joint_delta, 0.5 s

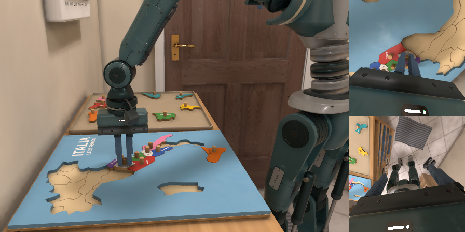R joints 96 34 -61 118 -69 115 -90, 332 -120 386, 0 0 -100, 0 -100 0, 110. L joints 33 110 -101 85 -47 31 -78, 94 667 36, 1 0 -100, 45 89 0, 10. Torso joints 498. Base. Camera -531 973 375, 77 -55 -32, -59 -81 0

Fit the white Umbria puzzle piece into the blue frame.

L501494496496503497498490 B500500500
